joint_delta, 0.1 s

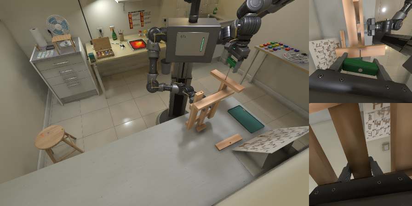R joints 26 7 -89 100 54 -23 12, 480 115 251, 84 54 1, -54 84 0, 48. L joints 147 24 -121 118 -62 44 -75, 422 186 541, 0 0 -100, -97 -25 0, 75. Torso joints 885. Base. Camera 1135 -186 975, -69 -6 -73, -7 100 -2

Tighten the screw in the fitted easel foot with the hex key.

R505507498499486497514490 L495502496498507498439490 B500500500
